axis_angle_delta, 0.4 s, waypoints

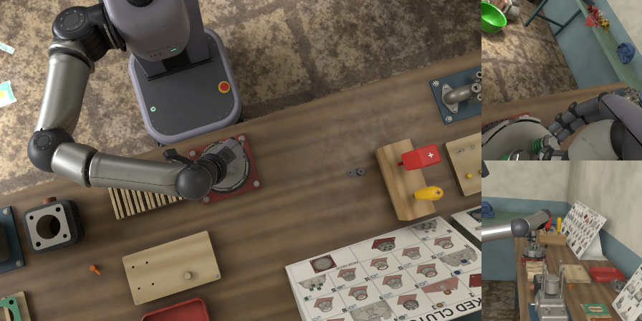R 417 72 116, 0 0 -100, -45 89 0, 17, tips 13 24 105, 20 54 106, 5 54 106, -8 34 55. Base. Camera 548 61 1122, -11 3 -99, 31 95 0

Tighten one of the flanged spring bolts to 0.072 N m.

position: 0.0 0.0 -0.1; rotation: 0.09 0.49 -0.87 0.4; gripper: 0.6; thumb: 0.0 0.5 0.0; index: 0.0 -0.6 0.0; middle: 0.0 -0.5 0.0; ring: 0.0 0.0 0.0
base: 0.0 0.0 0.0
